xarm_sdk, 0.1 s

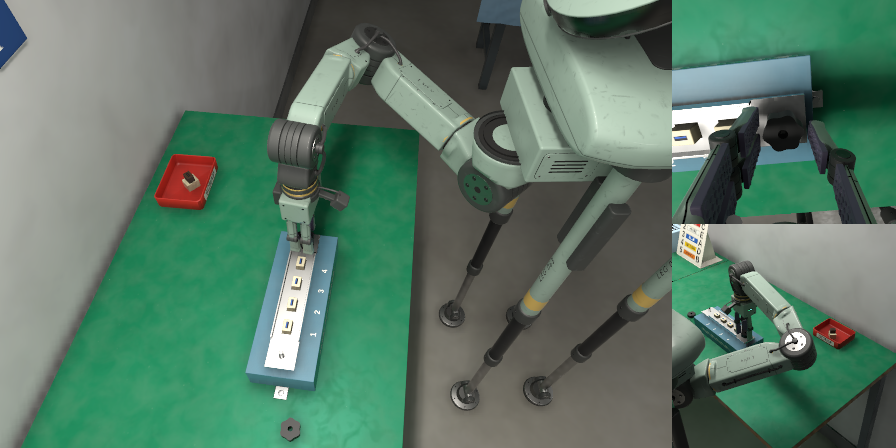R 596 80 100, 0 0 -100, -25 -97 0, 44. Base. Camera 528 599 857, 1 -58 -81, -100 0 -2
arm.set_servo_cartesian([596.4, 80.5, 99.8, 180.0, 0.0, -14.6])
arm.set_gripper_position(311)
base.move(0.0, 0.0, 0.0)

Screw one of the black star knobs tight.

arm.set_servo_cartesian([596.4, 80.5, 99.8, 180.0, 0.0, 14.9])
base.move(0.1, 0.0, 0.0)
